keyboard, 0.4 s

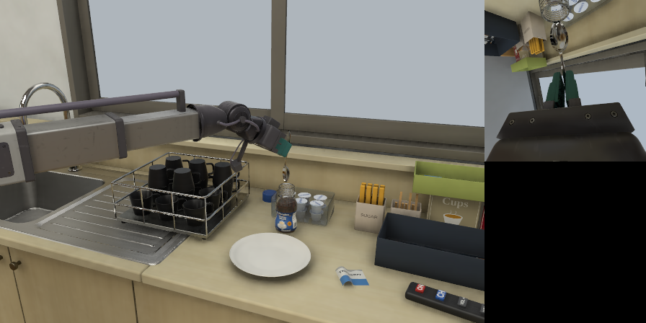R 101 322 1034, 69 57 44, -54 0 84, 7. Camera 565, -1 33 95, 100 2 0

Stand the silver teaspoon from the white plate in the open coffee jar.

> f43 j1 x7
